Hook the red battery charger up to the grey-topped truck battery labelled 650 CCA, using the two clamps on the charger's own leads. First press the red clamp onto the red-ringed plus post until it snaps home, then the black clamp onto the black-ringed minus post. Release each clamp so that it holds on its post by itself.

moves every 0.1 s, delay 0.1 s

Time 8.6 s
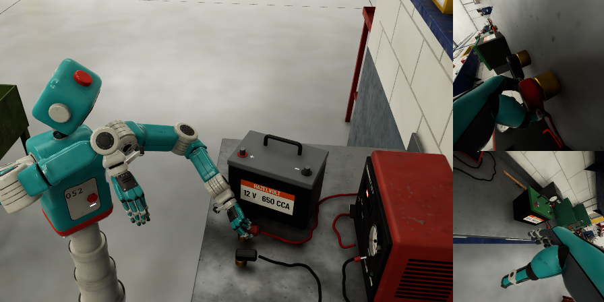C537 R451673419499600500563500422063t510492581i514569582m503570583r492570580l481569568e391654416 L517740469578561492510500600024t511487582i516453583m504453583r493474539l486474535e464702532

L498456508500497499500
L497451509500496500500e498483509
L497448511500495500500
L497447514500494500500
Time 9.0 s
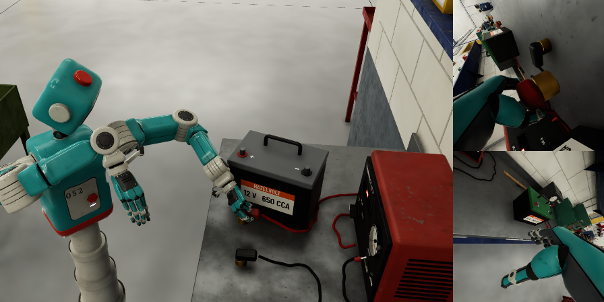C537 R450673419499600500563500422063t510492581i514569582m503570583r492570580l481569568e391654416 L517723472579562496505500600024t511487582i516453583m506453583r494474538l486474535e463695537

L497449516500494499500
L497450519500495499500
L497451522500495499500
L496456528500494500500
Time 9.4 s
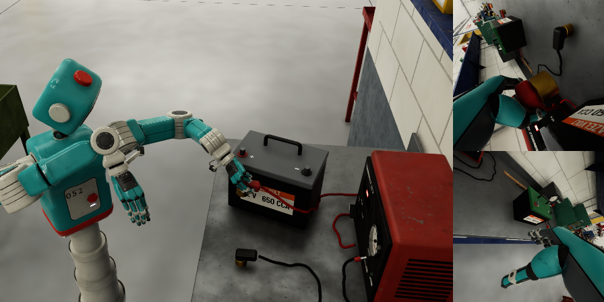C537 R451673419499600500563500422063t510492581i514569582m503570583r492570580l481569568e391654416 L517702479579561502498500600024t511487582i516453583m506453583r494474538l486474535e461696538

L495462535500494500500
L494471541500494499500
L494481544500494499500
L496490541500495500500
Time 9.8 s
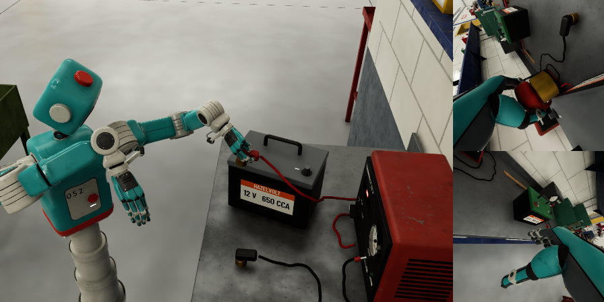C537 R450672419499600500563500422063t510492581i514569582m503570583r492570580l481569568e391654416 L516688495579561508490500599024t510487582i516453582m506453583r494474538l486474535e459699539

L500496536500495500500
L503500528
L504503520e496501503
L502502512
